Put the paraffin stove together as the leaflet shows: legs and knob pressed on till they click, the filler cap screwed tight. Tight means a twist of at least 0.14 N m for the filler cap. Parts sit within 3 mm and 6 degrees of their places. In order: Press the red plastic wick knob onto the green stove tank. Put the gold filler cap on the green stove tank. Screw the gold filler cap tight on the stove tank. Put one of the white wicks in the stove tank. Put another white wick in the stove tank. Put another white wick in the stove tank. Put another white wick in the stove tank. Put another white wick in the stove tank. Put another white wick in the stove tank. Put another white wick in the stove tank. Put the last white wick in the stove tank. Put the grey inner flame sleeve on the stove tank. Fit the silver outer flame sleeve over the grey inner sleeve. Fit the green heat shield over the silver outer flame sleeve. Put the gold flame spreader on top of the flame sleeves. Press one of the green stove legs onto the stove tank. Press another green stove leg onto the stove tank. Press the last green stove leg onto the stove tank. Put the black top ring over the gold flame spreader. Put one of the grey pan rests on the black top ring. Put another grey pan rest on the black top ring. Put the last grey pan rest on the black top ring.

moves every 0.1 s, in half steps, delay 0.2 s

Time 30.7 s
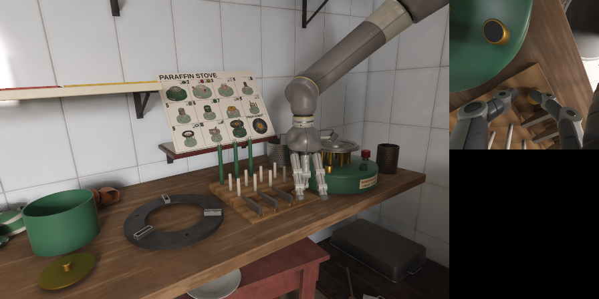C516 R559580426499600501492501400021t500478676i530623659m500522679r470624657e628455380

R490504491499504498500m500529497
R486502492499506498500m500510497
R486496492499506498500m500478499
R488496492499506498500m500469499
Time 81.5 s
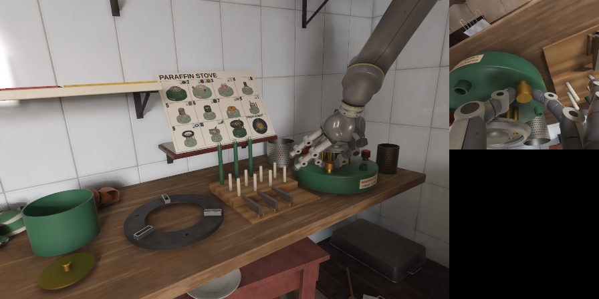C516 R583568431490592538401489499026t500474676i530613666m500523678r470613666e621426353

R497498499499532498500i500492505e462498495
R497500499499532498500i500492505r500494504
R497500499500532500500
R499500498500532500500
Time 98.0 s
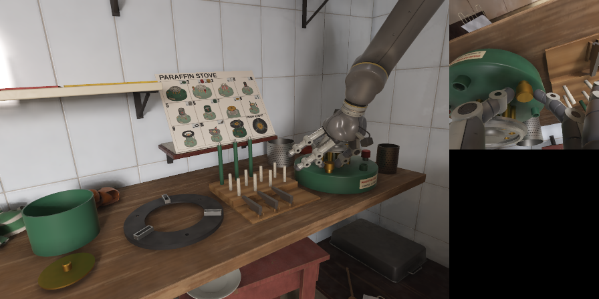C516 R583568431485592536402490486033t500470675i530620661m500526677r470624657e626427354

Rt500503501
Rt500501500i500504496m500495499
Rt500506498i500502498m500485495r500497502
Rt500511496i500498501m500477492r500493505
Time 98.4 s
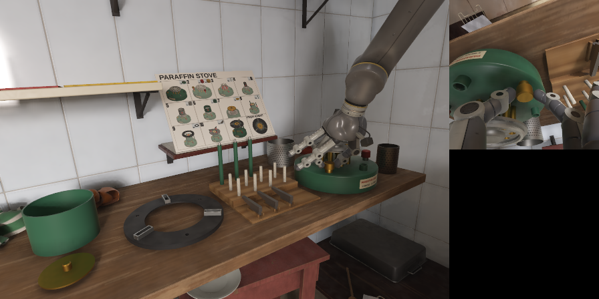C516 R584568431485592536402490486030t500474676i530619662m500527678r470624658e626427354

Rt500512495i500495504m500477491r500491508
R502500499500506500500t500513496i500494504m500477492r500493506
R501500497500520500500t500513496i500496503r500495503
R499500498500528500500i500498502r500495503
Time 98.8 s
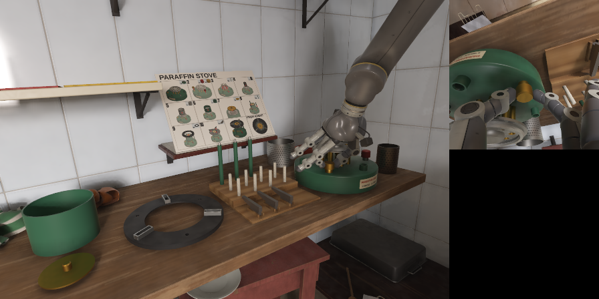C516 R583568431485592536401490487026t500475675i530613667m500524678r470614666e626427354

R499500498500532500500r500497502
R499498498500532500500
R499498498499532498500i500498501
R500500500499532498500i500496502
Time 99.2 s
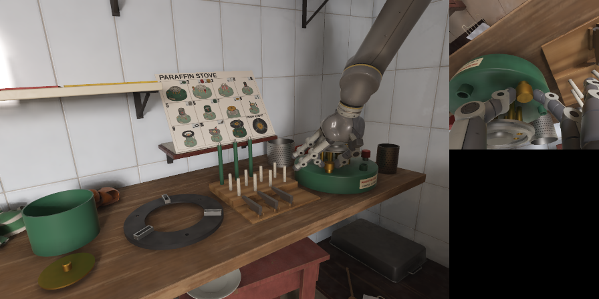C516 R583568431494592539401489510026t500475675i530609670m500524678r470605672e613425352

R499500498500532500500
R499500498500532500500i500496502
R499500498500532500500i500495503m500477491
R499500498499532498500
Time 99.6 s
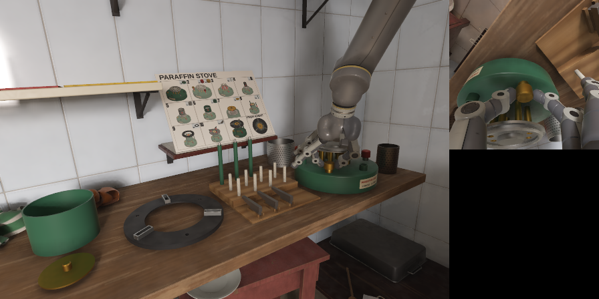C516 R583568431504592539407489534026t500475675i530604672m500524678r470605672e605425351

R498500501499532498500
R498500501500532500500
R498500501502532499500
R500500500502532499500
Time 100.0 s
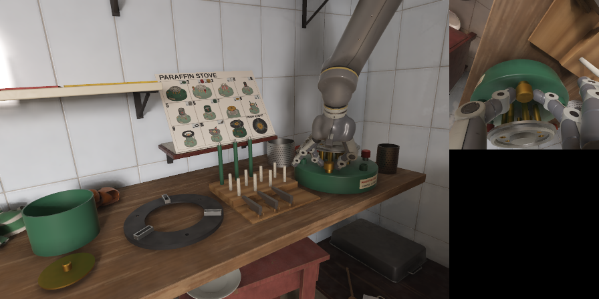C516 R583568431513592536418490556026t500475675i530600675m500524678r470605672e599427351

R498500501500530500500
R500500500500524500500e493508509
R500500500500512500500
hold
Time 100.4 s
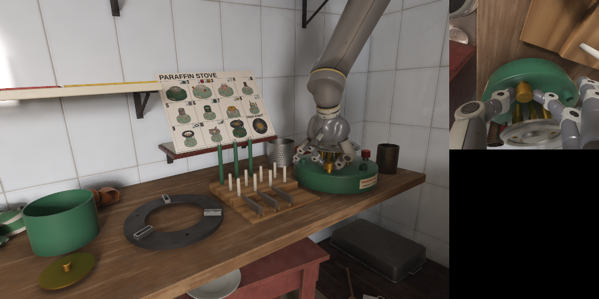C516 R583568431521592533432489573026t500475675i530600675m500524678r470606672e596428352

hold
R500500500500500500500t500507498m500487496r500501499
Rt500501500m500499500r500501500
Rt500499500m500501500
Rt500497500m500502500r500502499
R500500500t500496500m500503500
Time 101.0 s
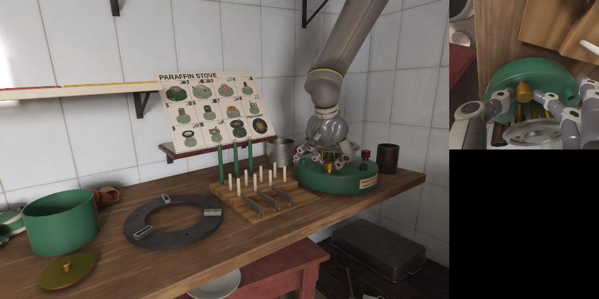C516 R583568431522592532433490574028t500474676i530600675m500525678r470604673e596429352

Rt500494500i500506497m500505500r500505497
Ri500514491r500511492
Ri500517488r500509494
Rt500498500i500514490
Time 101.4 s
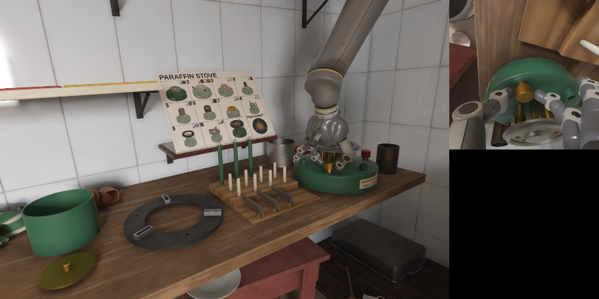C516 R583568431522592533433490574036t500470676i530603673m500529678r470608670e596429352

Ri500512491r500505496
R502500499500494500500i500508493r500507494
R502500499500478500500r500508493
R501500497500468500500i500504496r500507494
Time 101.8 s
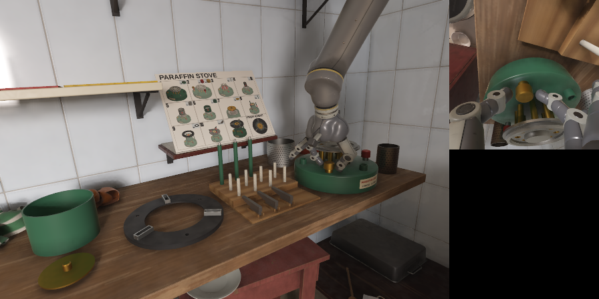C516 R583568431522592533433490574040t500467676i530620661m500531678r470615665e596429352

R501498497500464500500
R502498499500464500500i500505496
R503498501500464500500i500505496
R502500499500464500500
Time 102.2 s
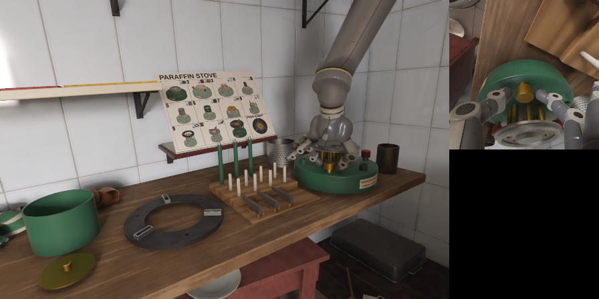C516 R583568431515592536419490558041t500467676i530621661m500531678r470624658e599427351

R502500499500464500500i500501499
R504500499500464500500i500501499
R504500500501464502500
R504500500499464503500
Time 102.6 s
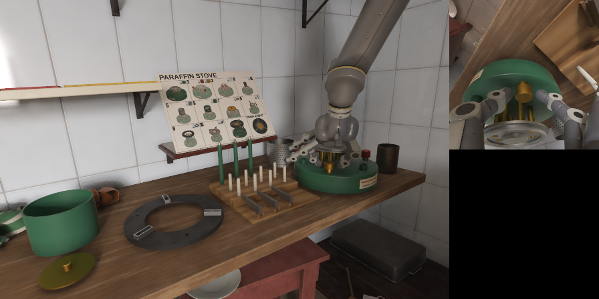C516 R583568431504592539406490533041t500467676i530624658m500531678r470624657e605425351

R503500501498464501500
R503500501500464500500
R503502501500464500500
R503500501499472503500
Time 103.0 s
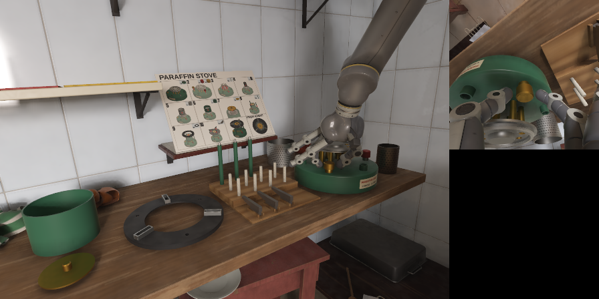C516 R583568431493592538401490506041t500467676i530623658m500531678r470624657e615425352

R503500501499486503500
hold
hold
hold
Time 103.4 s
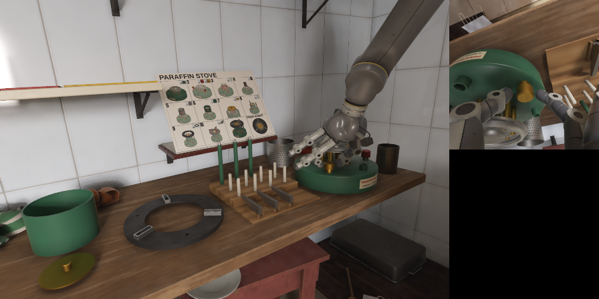C516 R584568431485592536402490486041t500467676i530623658m500531678r470624657e626427354

Rt500507500m500492500
Rt500501500i500501499m500497499
Rt500506499i500499500m500490498r500498501
Rt500505500i500502498m500495500r500500499
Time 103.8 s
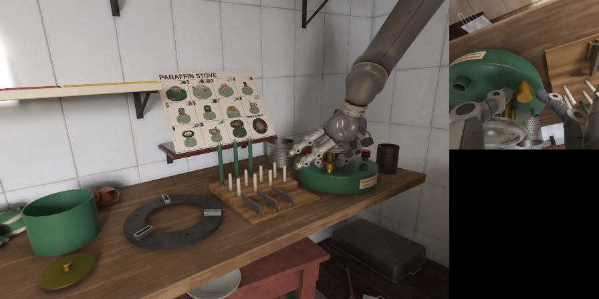C516 R584568431485592536402490486035t500469676i530623658m500528678r470624657e626427354

Rm500500501r500501499
Rm500502500
Rt500502499i500503497m500493497r500500501
Rt500507497i500498501m500483494r500493506
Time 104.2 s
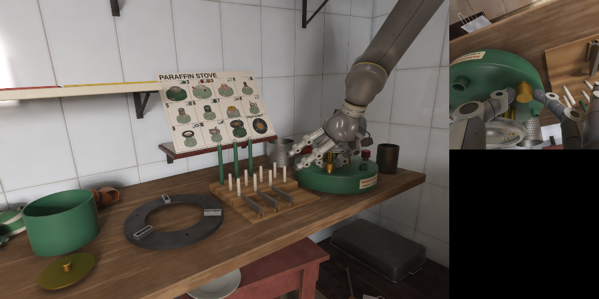C516 R583568431485592536402490486029t500473676i530622660m500526679r470625657e626427354

Rt500512495i500494505m500475491
Ri500493506m500478492r500490508
R502498499500506500500t500512496i500494504m500478492r500493505
R500498500500520500500i500495503r500496503
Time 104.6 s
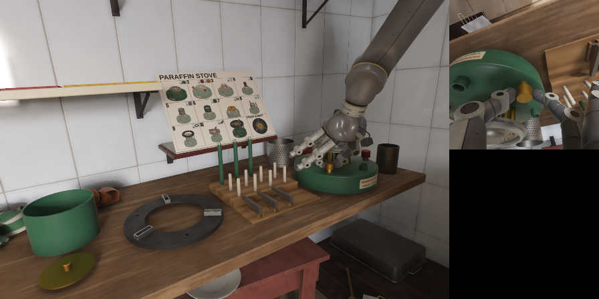C516 R583568431485592536402490486026t500474675i530615665m500524677r470616665e626427355

R499498498500530500500i500496503r500498501
R499498498500532500500i500492505
R500498500502532499500
R500498500501532497500t500512496i500497502r500503498
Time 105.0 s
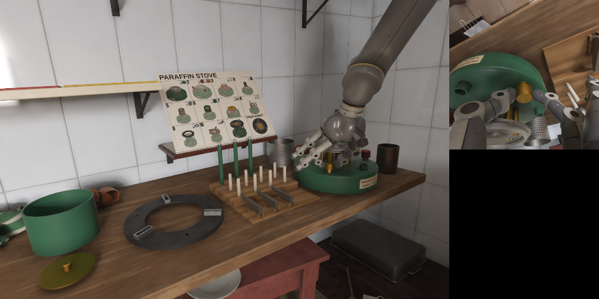C516 R583568431491592538401489502026t500475675i530610669m500524677r470607671e616425353

R498498501499532498500i500498501
R500498500500532500500
R500498500500532500500
R500498500499532498500i500498501r500503498
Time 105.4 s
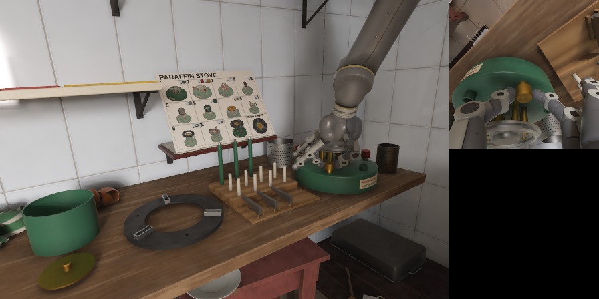C516 R583568431500592539404489526026t500475675i530604673m500524677r470604673e606425351

R500498500499532498500
R500498500502532499500
R500498500502530499500i500498501
R500498500500530500500
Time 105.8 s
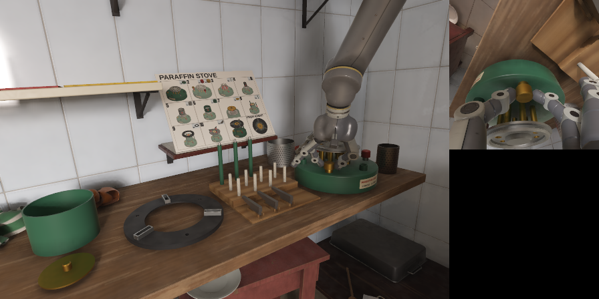C516 R583568431510592537413490549026t500475675i530602674m500524677r470605672e600426350

R501498502500532500500
R500498500500532500500
R500498500499526498500
hold
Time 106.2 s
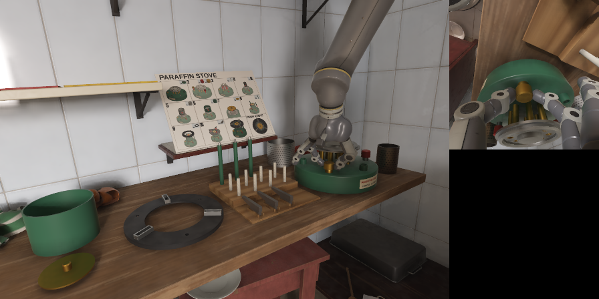C516 R582568431518592534427489568026t500475675i530600674m500524677r470605672e595428351

R502498499500502500500
hold
hold
Rt500507498i500499500m500488496r500502499
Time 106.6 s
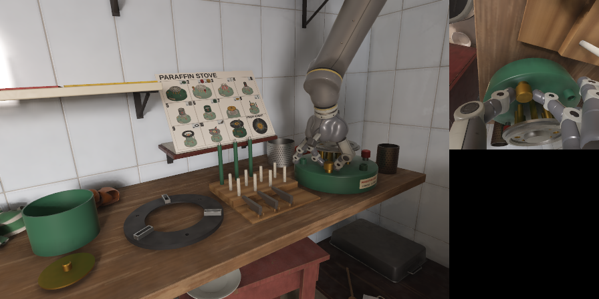C516 R582568431522592532433490574026t500475675i530600674m500524677r470605672e594429352

Rt500501500i500499500m500499500r500501500
Rt500499500i500501500m500501500
Rt500497500i500501500m500502500
Rt500496500m500503500
Rt500495500i500505497m500504500r500505497
Ri500512492m500504500r500508495
Rt500497500i500514491r500514490
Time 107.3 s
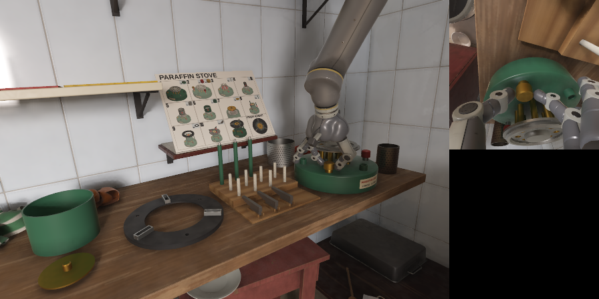C516 R583568431522592532433490574034t500471675i530601674m500528678r470605672e594428352

Rt500498500i500514490r500509493
Ri500513490
R500500500500494500500i500510492r500507494
R500500500500478500500r500508493
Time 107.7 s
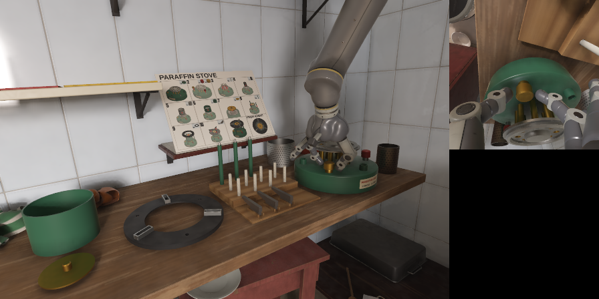C516 R583568431522592532433490574040t500468676i530616664m500531678r470616665e594428352

R502500499500466500500i500503497r500507494
R504500499500464500500
R504500499500464500500i500501499
R502500499501464502500i500504496r500501499
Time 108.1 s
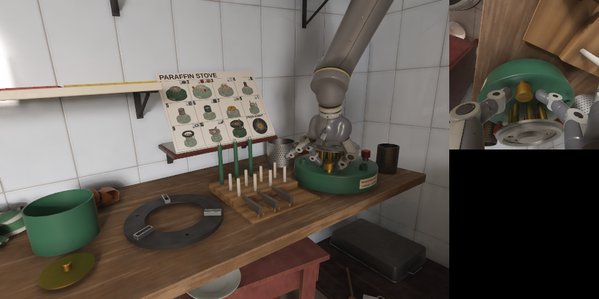C516 R583568431515592536419490558040t500467676i530622659m500531678r470624658e598427351

R502500499501464502500
R502500499500464500500i500504497
R502500499500464500500i500504496
R503498501500466500500i500502498
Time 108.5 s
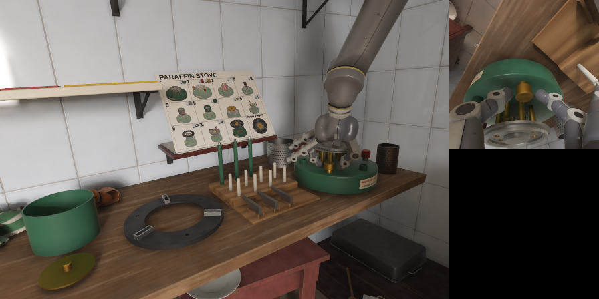C516 R583568431505592539407490536040t500467676i530622659m500531678r470624657e602425350

R504500500498466501500
R504500499498464501500
R504500500501464502500
R503500501501464502500
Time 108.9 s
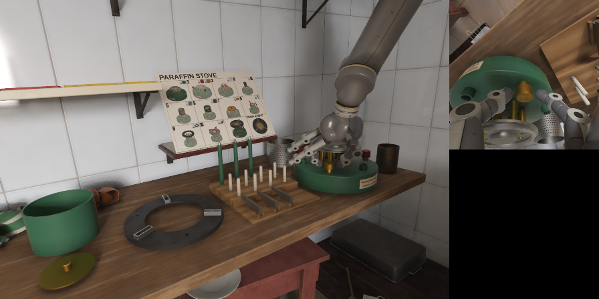C516 R583568431495592538401490510040t500467676i530625657m500531678r470625657e611425351

R503500501498470501500
R503500501
R500500500501498502500
hold
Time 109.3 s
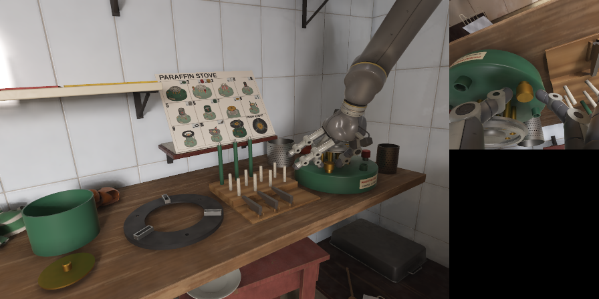C516 R584568431486592536401490486040t500467676i530625657m500531678r470625657e625426354

hold
Rt500507500m500493500
Rt500501500m500498500
Rt500505499i500496503m500491498r500497503
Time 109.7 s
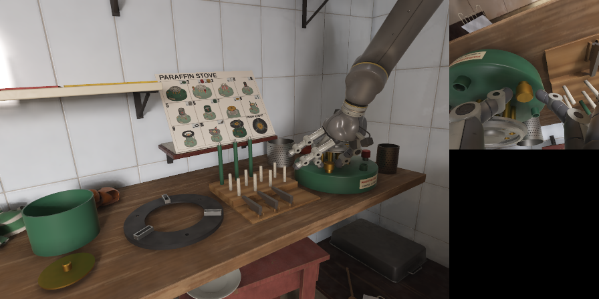C516 R584568431485592536401490486039t500468676i530625657m500530678r470625657e624426354

Rt500504500i500499500m500495500r500501500
Ri500501499
Rt500503501m500502501r500501499
Rt500501500i500501500m500496499
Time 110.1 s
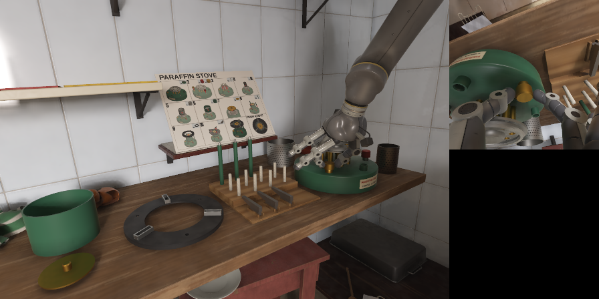C516 R583568431485592536401490486029t500473675i530623658m500525678r470625657e624426354

Rt500506498i500495504m500487496r500497502
Rt500511496i500493506m500478492r500494505
Rt500512495i500493506m500477491r500492507
R500500500500506500500t500514495i500492506m500477491r500493505
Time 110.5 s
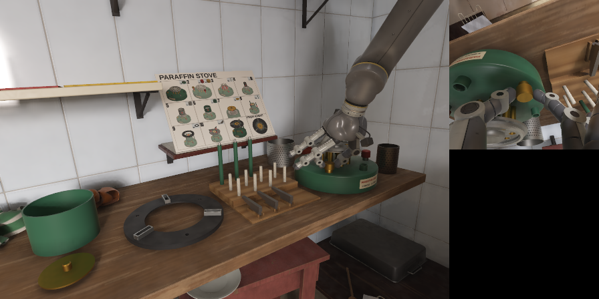C516 R583568431485592536401490486027t500474676i530622659m500524678r470620661e625426354

R500500500500518500500i500492506r500494504
R500500500500528500500t500513496i500492506r500495503
R500500500500532500500i500492505r500493504
R498500501499532498500i500492505r500493504
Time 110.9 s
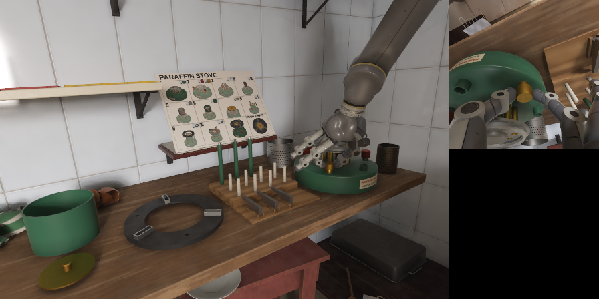C516 R583568431489592538401489498026t500475675i530612667m500524678r470610669e618425353

R498498501499532498500i500492505r500492504
R500498500500532500500i500492505r500493504e461500493
R500500500500532500500i500493504r500494503
R500500500502532499500i500496502r500494503
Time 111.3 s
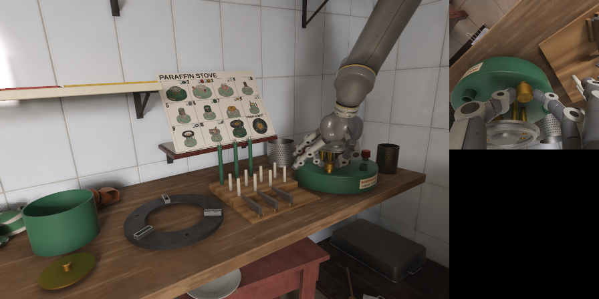C516 R583568431499592539403489523026t500475675i530603673m500524678r470601673e608425351

R498500501501532497500
R498500501499532498500i500498500r500497501
R499500503500532500500
R501500502500530500500i500497501r500499500
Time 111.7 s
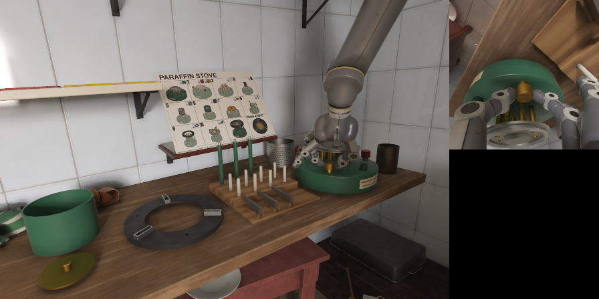C516 R583568431509592538412490546026t500475675i530598675m500524678r470596676e600426350

R501500502500530500500
R501500502500532500500
R500500500499532498500
R500500500499526498500e490510508
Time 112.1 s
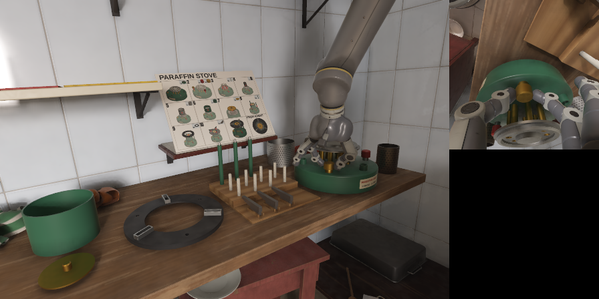C516 R583568431516592535423489563026t500475675i530596676m500524678r470595676e597427351

hold
hold
R502500499500500500500
hold
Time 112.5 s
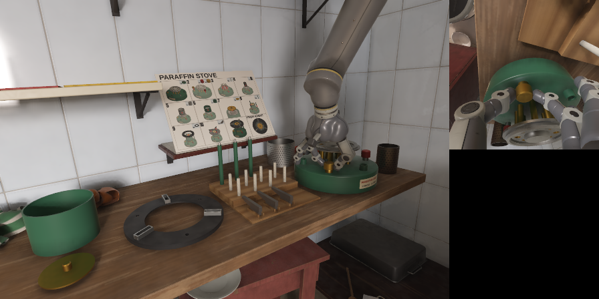C516 R582568431522592532433490574026t500475675i530595676m500524678r470595676e594429352

Rt500507498m500487496
Rt500501500m500499500
Rt500499500m500501500
Rt500497500m500502500
Rt500496500m500503500
Rt500494500i500507497m500504500r500507497
R500500500i500516491m500504500r500516491
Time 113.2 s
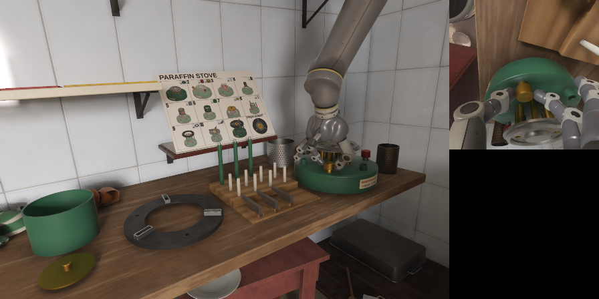C516 R583568431522592532433490574032t500472676i530595676m500527678r470595676e594429352

Ri500517490r500517491
Rt500498500i500516490r500516490
Ri500514490r500514490
R500500500500492500500i500511491r500512491
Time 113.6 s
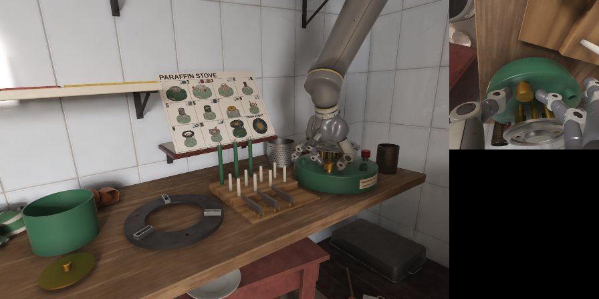C516 R583568431522592532433490574040t500468676i530613666m500531678r470612667e594429352

R502500499500478500500i500507494r500509493
R504500499500468500500i500504496
R502500499500464500500
R502500499501464502500i500501499
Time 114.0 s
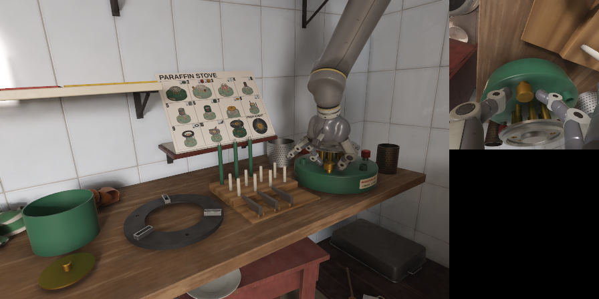C516 R583568431518592534426490566041t500467676i530623658m500531678r470624658e596428351

R502498499501464502500
R504498499500464500500
R504500500500464500500
R503500501500464500500
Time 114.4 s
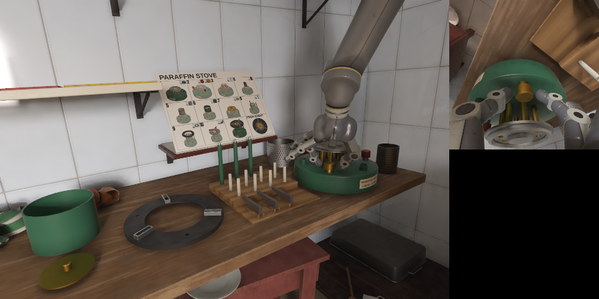C516 R583568431507592539409490540041t500467676i530624657m500531678r470625657e602426350

R503500501500464500500
R504500499498466501500
R504500499499466503500
R503500501501464502500
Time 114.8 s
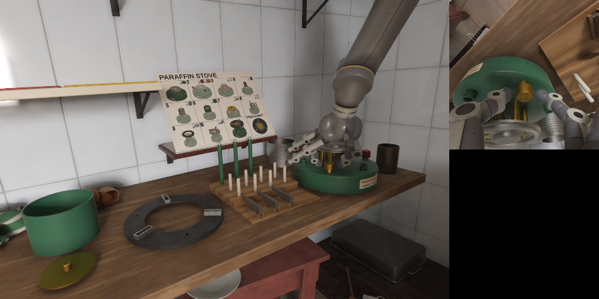C516 R583568431496592539401491513041t500467676i530624657m500531678r470625657e611425351

R503500501500464500500
R503500501498470501500
R503500501
R500500500501498502500
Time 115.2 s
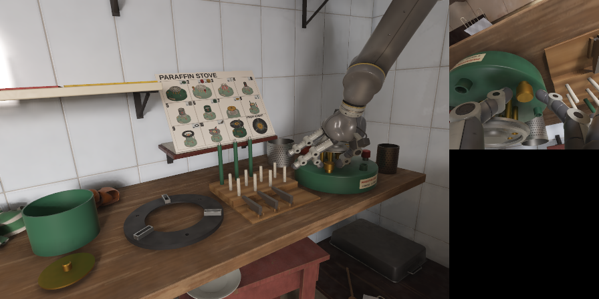C516 R584568431487592537401491490041t500467676i530624657m500531678r470625657e620426353

hold
hold
Rt500507500m500492500
Rt500501500m500497499
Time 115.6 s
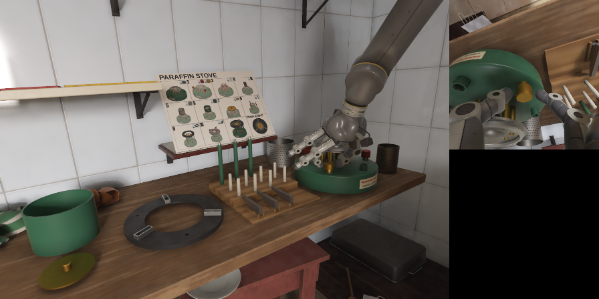C516 R583568431485592536401490486041t500467676i530624657m500531678r470625657e625426354

R500500500t500506499i500497503m500490498r500498502
Rt500505500i500501500m500499500r500500499
Rt500504500m500501500
Rt500504500i500501499
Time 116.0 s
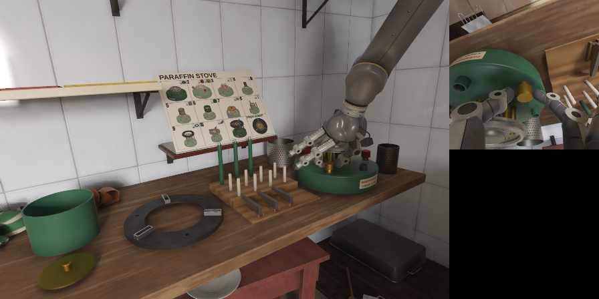C516 R584568431485592536401490486032t500471675i530624658m500526678r470624658e625426354

Rt500501500m500497499r500503497
Rt500505498i500499501m500488497r500502498
Rt500510496i500496503m500480494r500499501
Rt500513495i500492506m500478492r500495504
R500500500500506500500t500513496i500491507r500493505
